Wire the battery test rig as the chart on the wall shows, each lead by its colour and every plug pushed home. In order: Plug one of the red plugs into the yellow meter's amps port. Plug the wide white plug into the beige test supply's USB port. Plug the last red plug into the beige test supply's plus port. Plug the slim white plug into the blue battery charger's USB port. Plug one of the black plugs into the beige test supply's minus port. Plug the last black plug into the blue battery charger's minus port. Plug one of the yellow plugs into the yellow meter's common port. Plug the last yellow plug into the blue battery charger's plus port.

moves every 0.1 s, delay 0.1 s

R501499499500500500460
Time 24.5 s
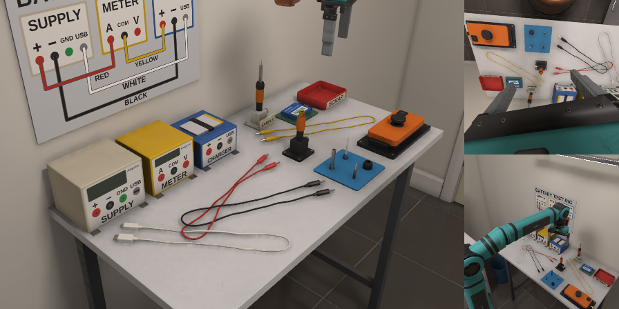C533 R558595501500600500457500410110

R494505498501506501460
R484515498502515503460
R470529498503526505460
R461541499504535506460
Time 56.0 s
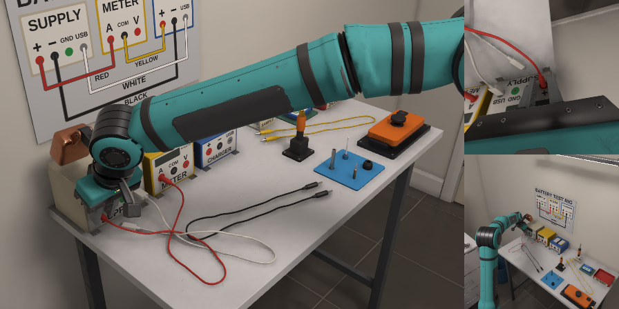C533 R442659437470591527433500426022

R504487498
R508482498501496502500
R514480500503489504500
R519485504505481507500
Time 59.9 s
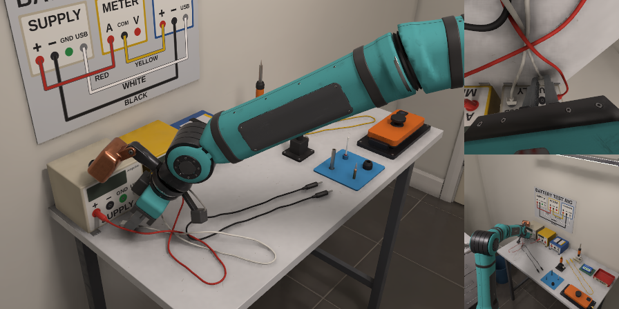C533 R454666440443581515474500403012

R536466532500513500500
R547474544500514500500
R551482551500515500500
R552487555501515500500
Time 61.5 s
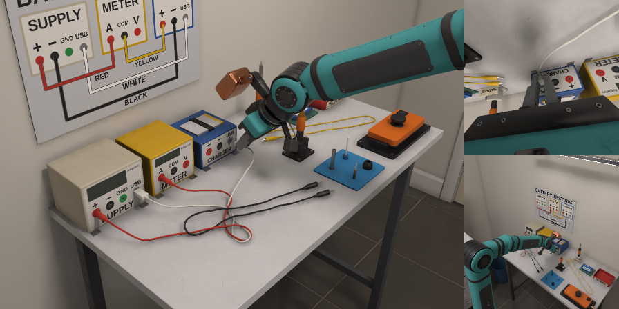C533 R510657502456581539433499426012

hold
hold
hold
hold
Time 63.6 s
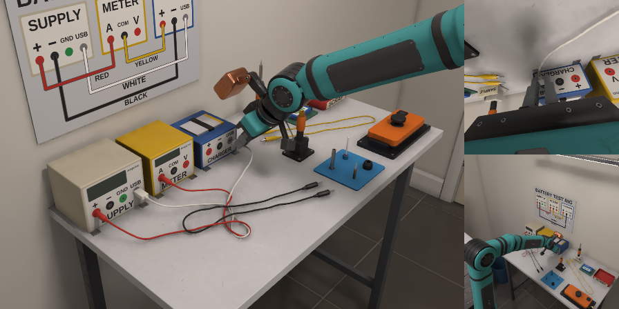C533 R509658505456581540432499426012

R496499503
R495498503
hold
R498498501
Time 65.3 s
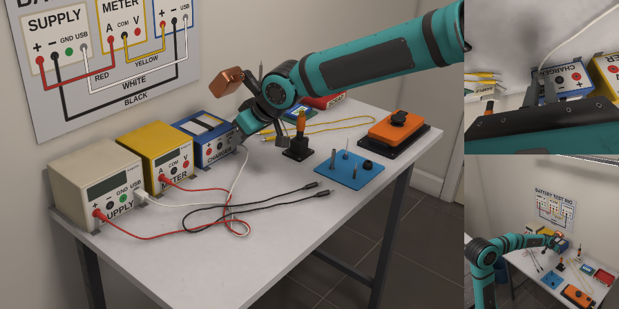C533 R507658507457582539432499426012

hold
hold
hold
hold
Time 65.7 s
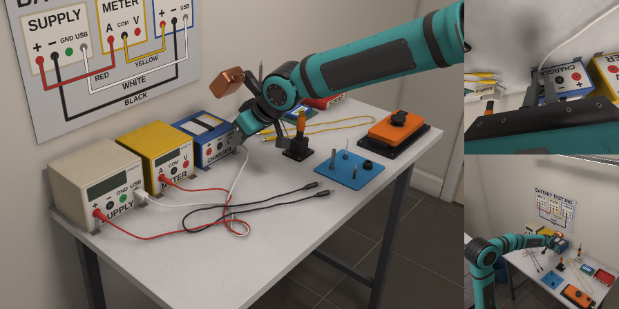C533 R507658507456581539432499426012

hold
R500498500500500500514
R500498500500500500511
R500499500
hold
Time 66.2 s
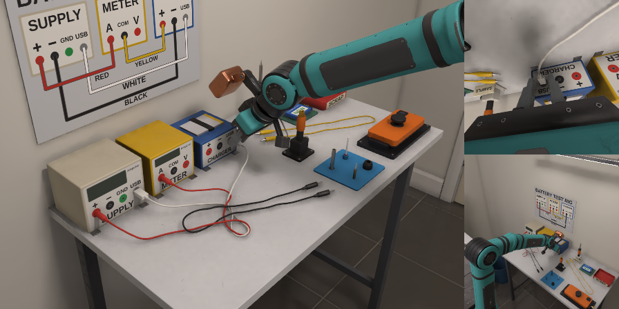C533 R507658507457581539432499426026

R502496498
R504489496
R510483491500505500500
R519481485499514498500
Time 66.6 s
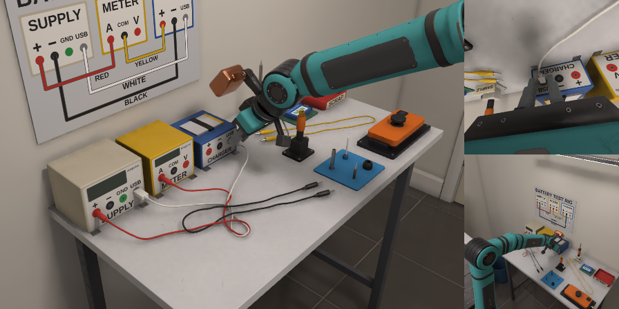C533 R507656507457581539432499426023

R526484480498524497500
R528489479497531497500
R528494480496534497500
R530498479495539497500
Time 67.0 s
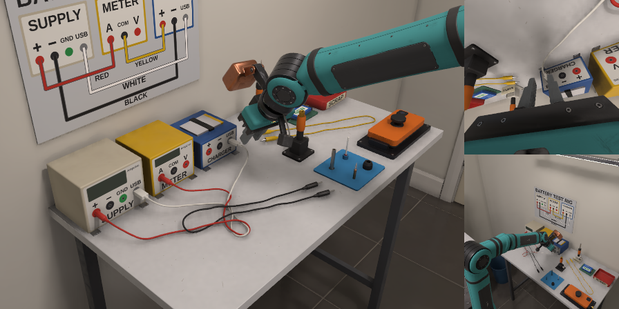C533 R515651500471583547414499448023

R533501477494543497500
R536502476494547498500
R537503475493548499500
R538503475493549500500
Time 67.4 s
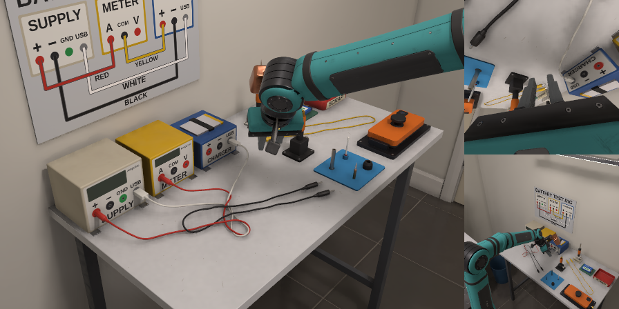C533 R525652493494587549401499490023

R538504475492549500500
R538506475493549501500
R538508475493548502500
R534509477494544503500
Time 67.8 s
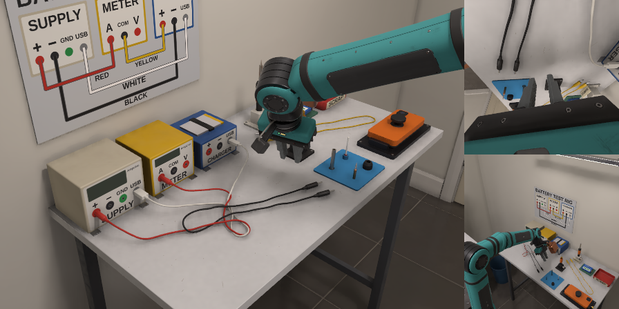C533 R537654484518591538412499547023

R528509481495539503500
R519508487496529502500
R511508492497519501500
R505505496498510501500
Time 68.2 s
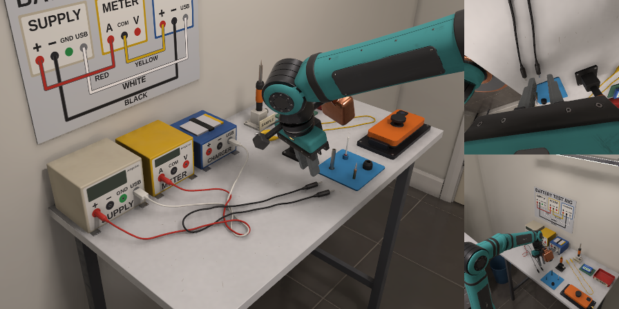C533 R547657477529593521444499583023

hold
R501500499
hold
hold
hold
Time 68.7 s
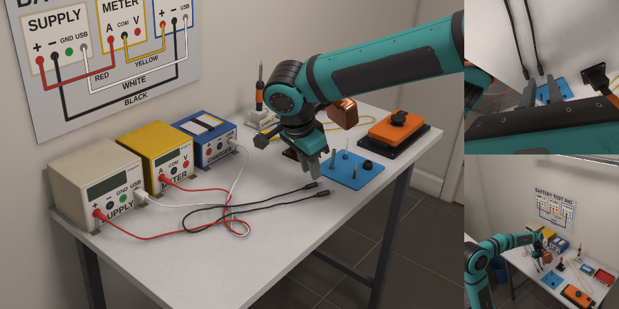C533 R548659476530594517451500587023

hold
R500508499
R499516499500501500500
R499522500
R500519500500501500500
R501515500500501500500
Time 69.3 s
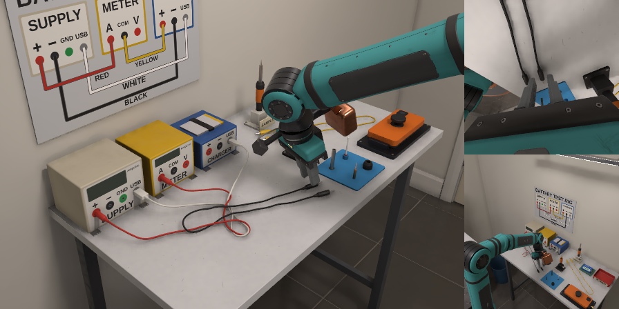C533 R548663476530594517452500588023

R501510499
hold
hold
hold
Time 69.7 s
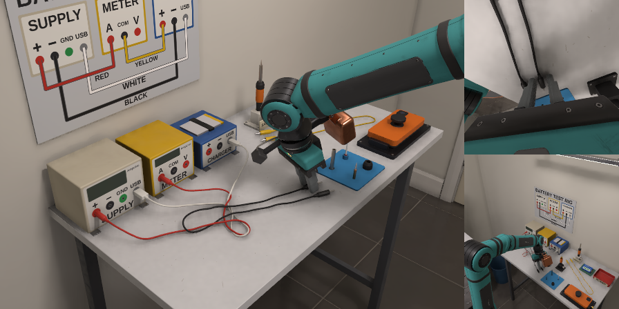C533 R548668476530594516453500588023

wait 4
R500500500500500500477
hold
hold
hold
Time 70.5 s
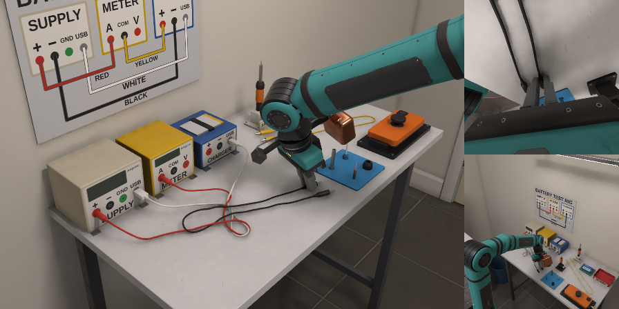C533 R548668476530594516453500588010

R499497498
R496492496
R487487491500495500500
R474483484500485500500
R460484477500475500500
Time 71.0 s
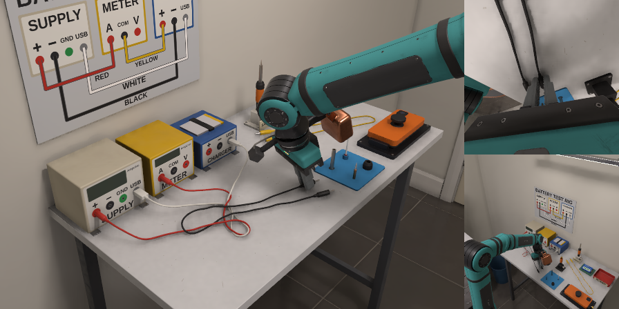C533 R545665474530594517450500587010

R448485471500467501500
R442488468500462501500
R439490466500460501500
R438492465500459501500
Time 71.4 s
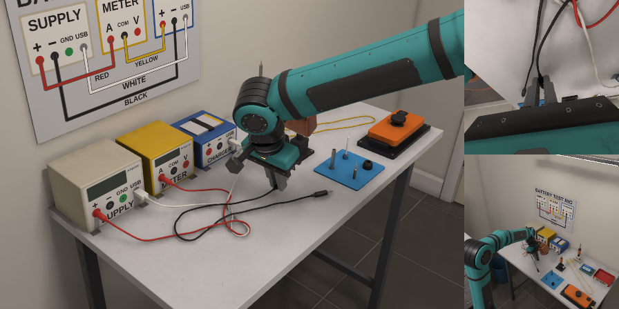C533 R530661467523594526424500565010

R439493464499460501500
R439494464499460501500
R439495465499460501500
R438496466500459501500
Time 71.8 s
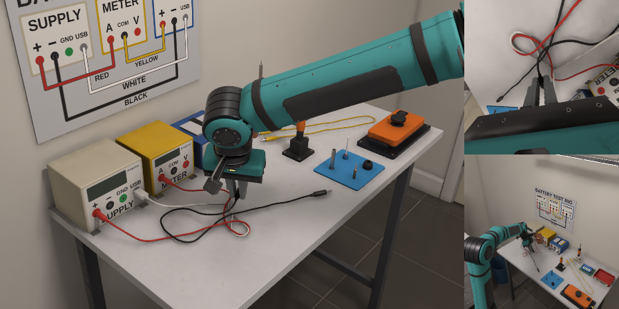C533 R505658454506594534401501516010

R437496467500459501500
R436498469500459501500
R435499471499460501500
R436501473499461501500
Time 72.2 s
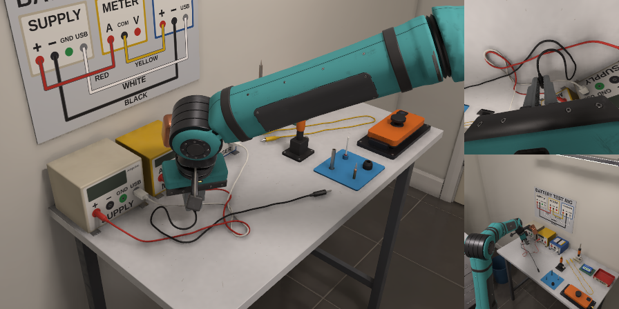C533 R485657445492594534404501473010

R438501477499463501500
R443502484499469501500
R452502493499478502500
R464501502499487502500
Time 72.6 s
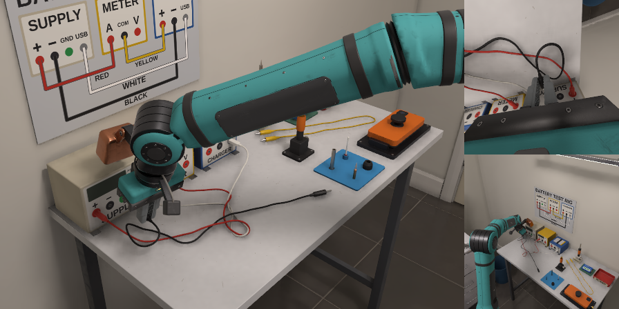C533 R461658437478594525427501432010

R477500507
R487499508
hold
R499499502
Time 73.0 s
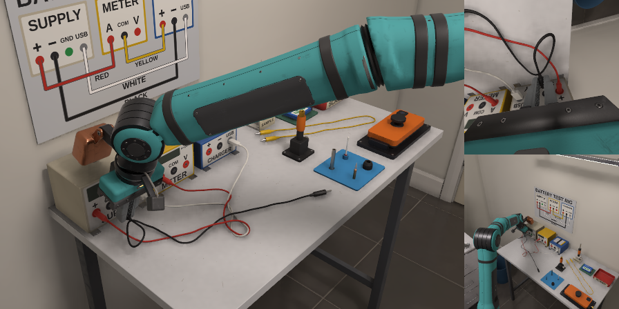C533 R452659438475594523433500426010

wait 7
R501498501
hold
hold
R498499503
R495499505
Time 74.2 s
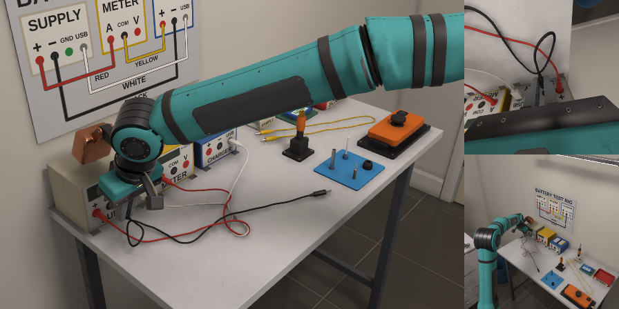C533 R452659439474594523433499426010

R493499506
R493498506
hold
hold
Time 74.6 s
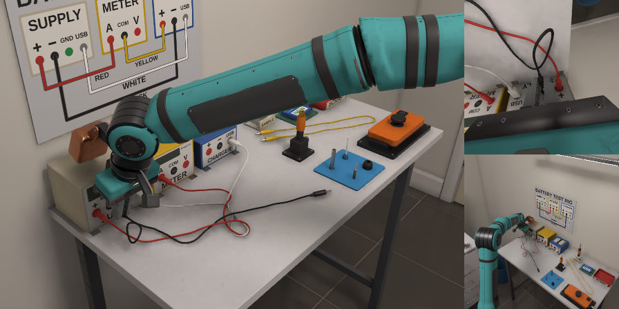C533 R450659441474594523433499426010

hold
R501498501
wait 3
R499498503
R497498504
R495498506
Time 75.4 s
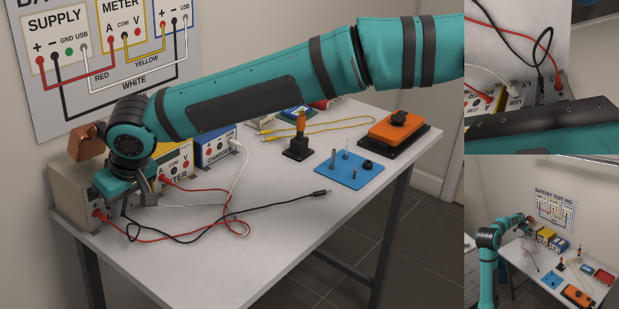C533 R449659441475594522433499426010

R494498507501500500500
R493498507
R493498507
R494498506
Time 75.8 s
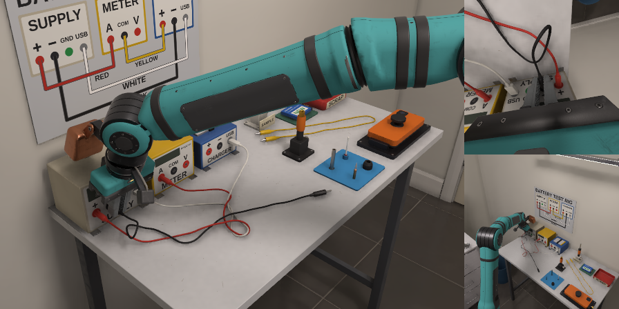C533 R448659442476594522433500426010

hold
R498498502
R500498500
hold
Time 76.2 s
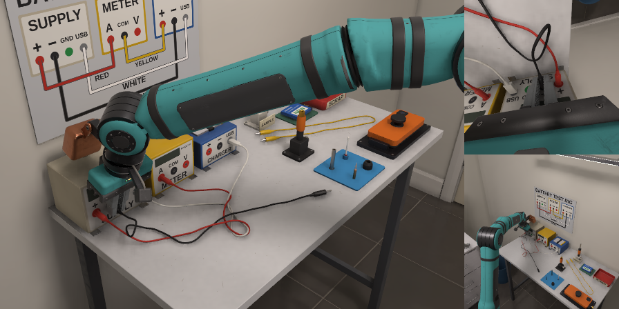C533 R447659443476595522433500426010

hold
hold
R500498501
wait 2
R500498501500500501515
R500498501500500501511
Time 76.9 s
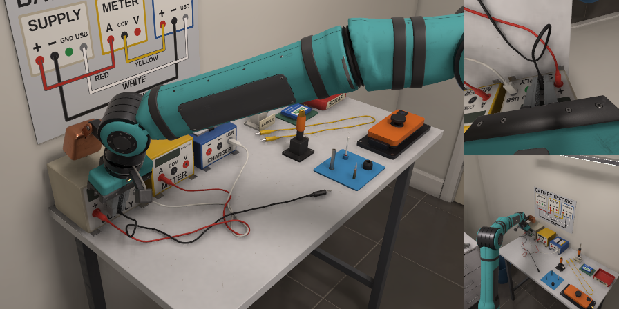C533 R447659443475594523433500426010

hold
hold
R503495499
R505488498
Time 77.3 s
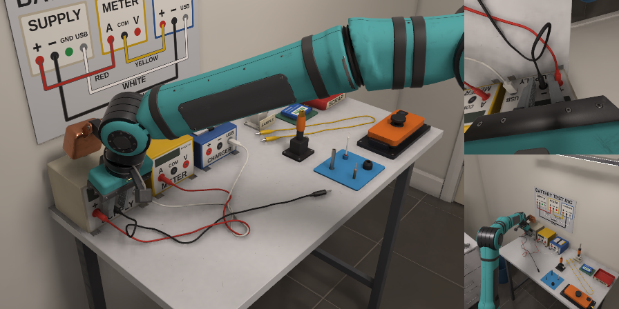C533 R447659443475594523433500426025

R514482499500505500500
R528480502500515500500
R546484508500525500500
R561490515500532500500
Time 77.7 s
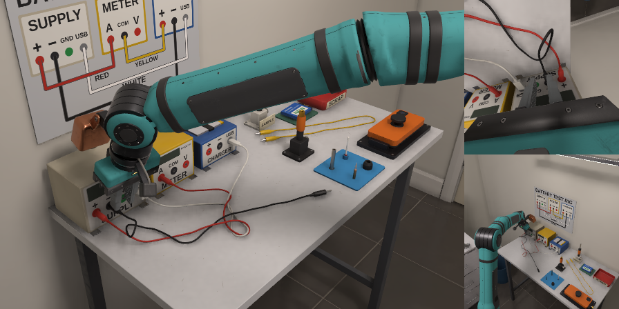C533 R453654443477594525426500433021

R571496521501535500500
R575498523501537500500
R576499523500538499500
R576500525500538499500
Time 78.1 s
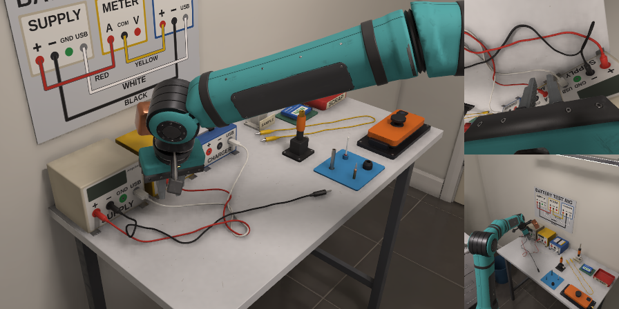C533 R477652449489594533405499469021

R576501526500538499500
R577501524500537499500
R577501523500537499500
R577501523500537499500
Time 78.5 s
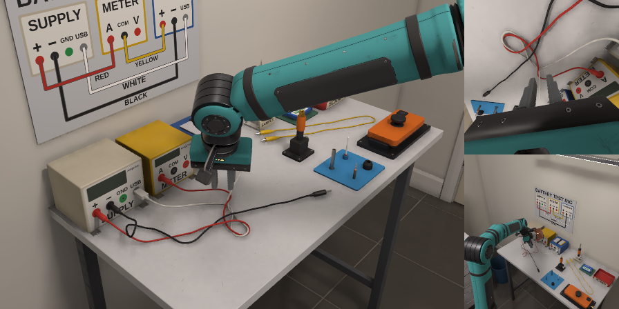C533 R500653455502594534400499509021

R577501525500538499500
R577501526500538499500
R574503525500538499500
R568504522500538498500
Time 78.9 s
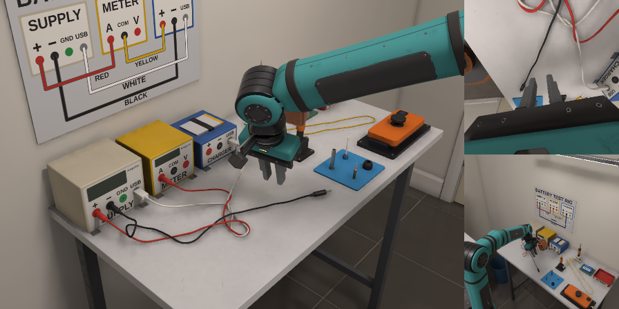C533 R527654463516594529414499551021

R557506517500537498500
R543507512500536499500
R529508507500530499500
R518507504500522499500
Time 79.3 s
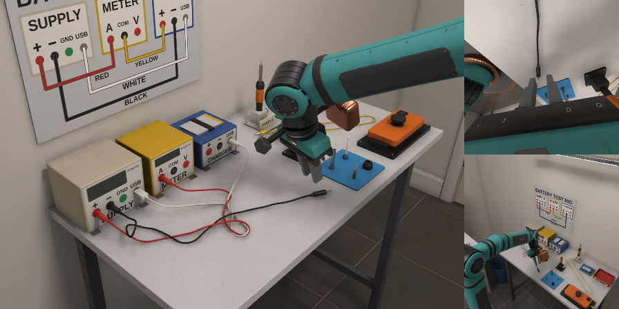C533 R549656469529594517449499586021

R509505501500512499500
hold
hold
hold
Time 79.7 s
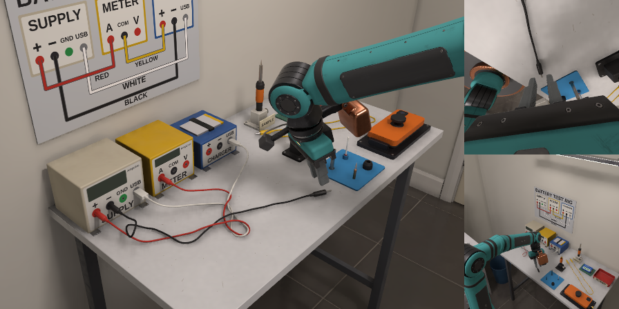C533 R552658469532594513463500593021

R501499500
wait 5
R501499499
hold
hold
R500509498500501500500
R499518498500502500500
R499524498500503500500
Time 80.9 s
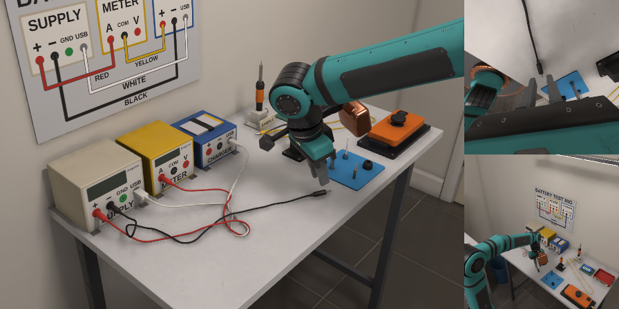C533 R552658469532594513463500593021

R499522499
R500516499
R500511498
R500506499
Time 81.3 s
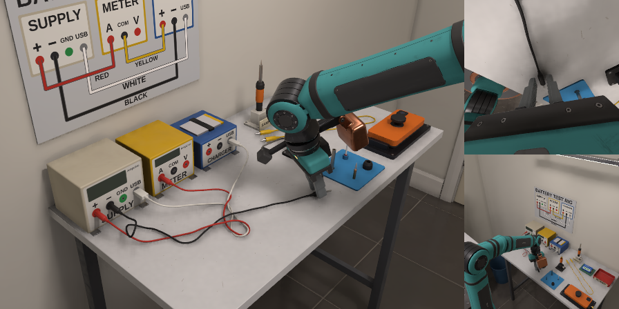C533 R552667469532594512465500594021

hold
hold
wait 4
R501502499500500500479
hold
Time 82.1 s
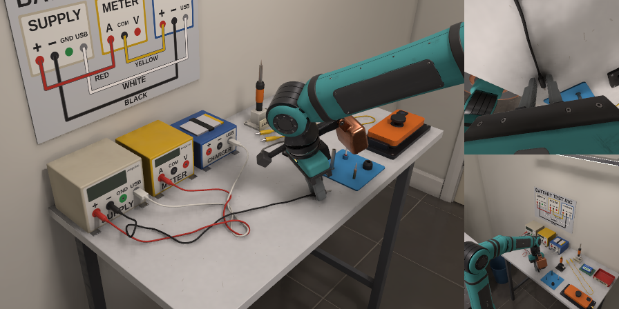C533 R552668469532594512465500594021

hold
hold
R500498500
R498492501
R493486503500495500500
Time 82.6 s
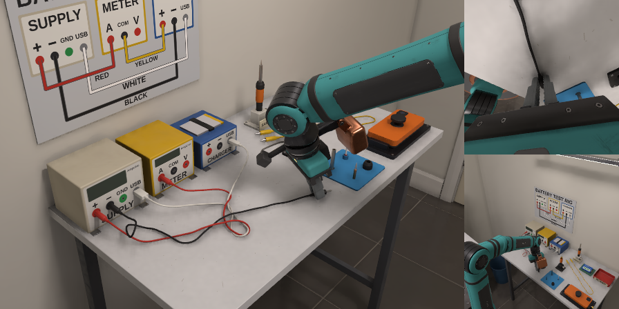C533 R552668469532594512465500594010

R486482506500486500500
R479483510500474500500
R474485513500465500500
R473488514500459501500
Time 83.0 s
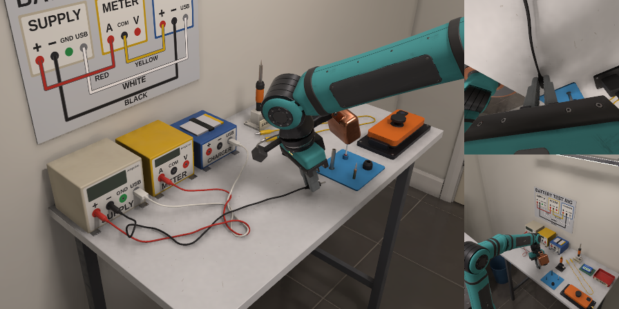C533 R547663471531594516452500588010

R472491513501457501500
R471493513501456501500
R471494513501456501500
R471495514500456501500
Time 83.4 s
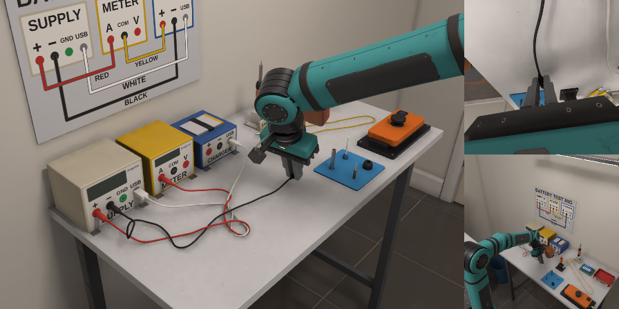C533 R538660476519594529416501554010

R471496514500456501500
R471497515500455501500
R471498514500455501500
R472498515500456501500
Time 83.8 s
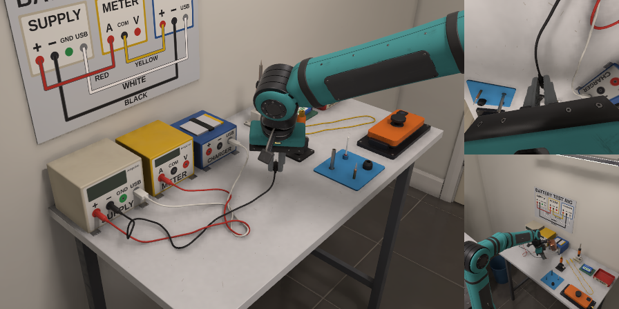C533 R527659481502594534400501503010

R472499515500456501500
R472499516500458501500
R472500516500460501500
R473500517500468501500
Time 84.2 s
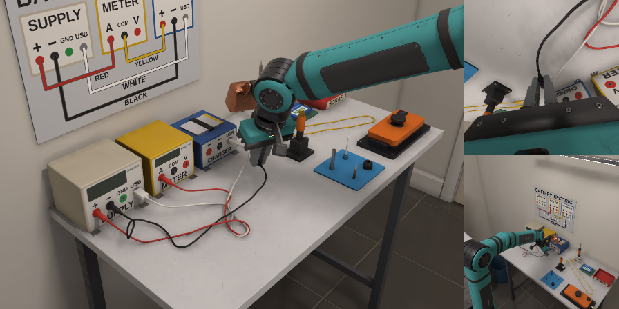C533 R517659487485594530412501452010

R473500519500478501500
R477500518500488501500
R482499514
R489499509
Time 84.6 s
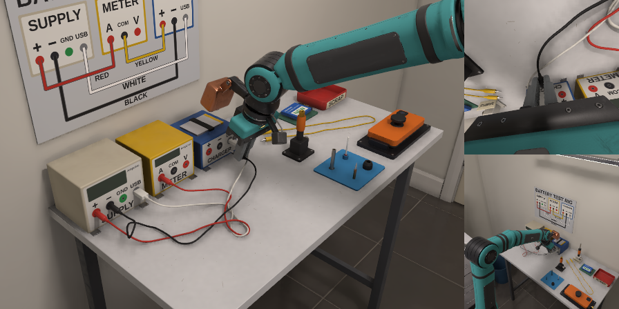C533 R508659494476594523431500427010

hold
hold
hold
hold
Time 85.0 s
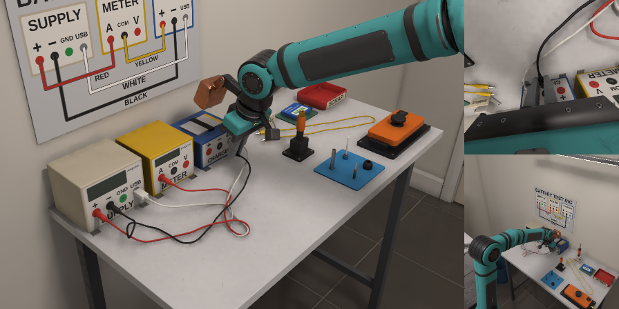C533 R505659496475594523432500426010

R500499499
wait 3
R498498502
R494498504
R492498506
R493499506
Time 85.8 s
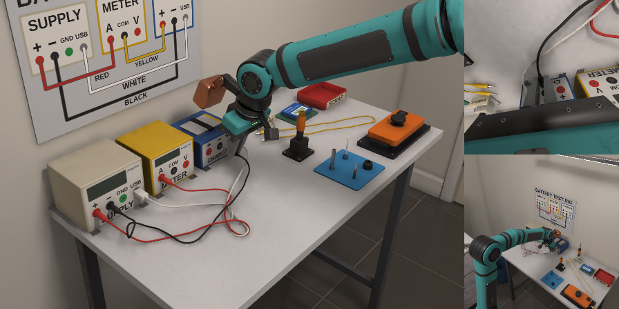C533 R504659497475594523432500426010

R496498504
hold
hold
R500499499
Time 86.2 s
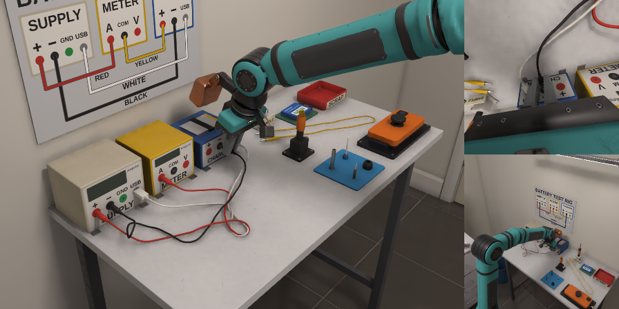C533 R502659499475594523432500427010

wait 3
R498499501
R495499503
R494499504
R493499505
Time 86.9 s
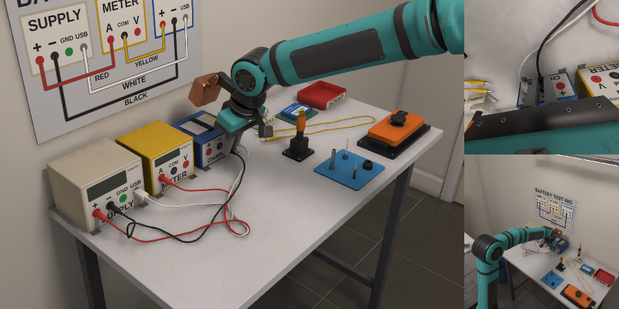C533 R502659499475594523432500427010

R493499505500499501500
R492499506
hold
hold
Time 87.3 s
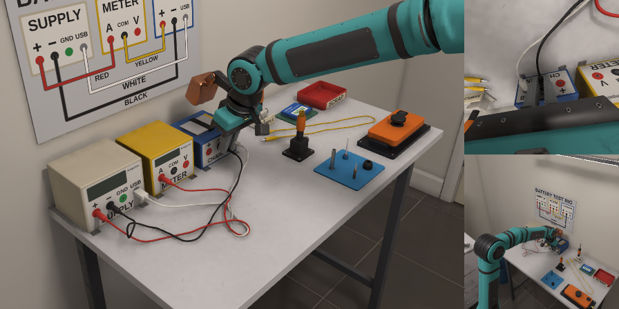C533 R500659501476594522432500426010

R498500501
R499500499
R500500499
hold
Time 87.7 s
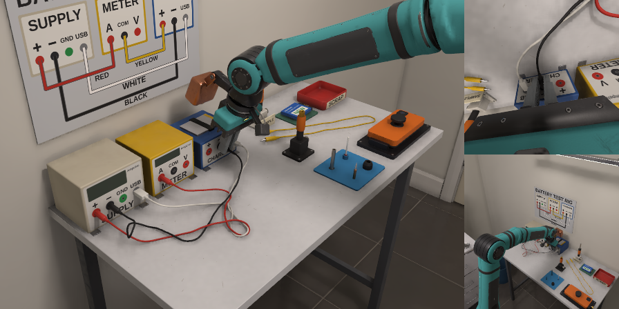C533 R500659501475594523432500426010

hold
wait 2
R499500499500500500514
R499500499500500500511
hold
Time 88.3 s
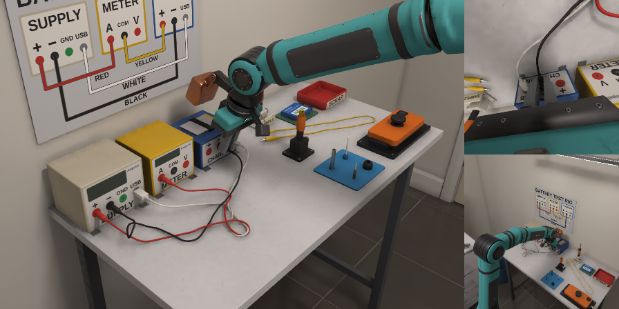C533 R500659501475594523432500426011

hold
R502494499
R503488498
R509479501500495500500
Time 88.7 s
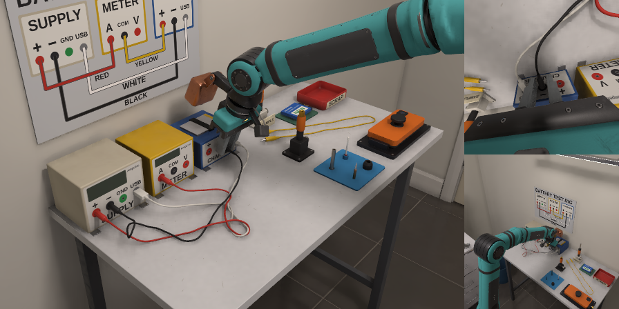C533 R500660501475594523432500426021

R518473507500485500500
R529474518500476500500
R536481530500469500500
R540491540500467500500
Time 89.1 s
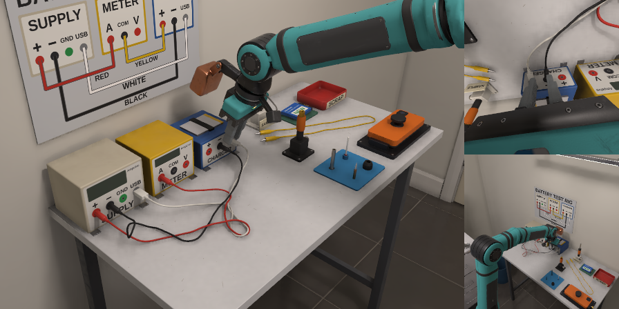C533 R504653502473594521440500420021

R539498546500466500500
R539505547500465500500
R538511545500465500500
R534517536500465500500
